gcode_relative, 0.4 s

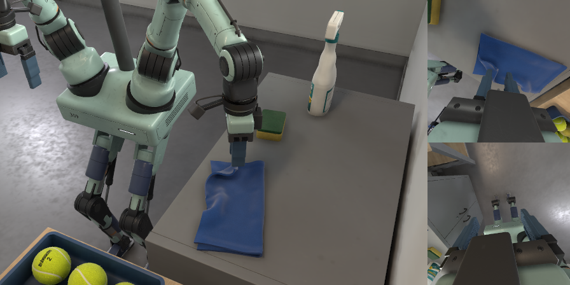R 296 23 1095, 0 0 -100, 0 -100 0, 94. L 222 542 989, -1 0 -100, 88 47 -1, 30. Camera 872 791 1581, -71 -33 -63, -43 91 0

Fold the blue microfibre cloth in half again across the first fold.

T2 G91 G1 X-1.6 Y-4.4 Z-10.0 A-0.3 B-0.5 C16.7 S35.0
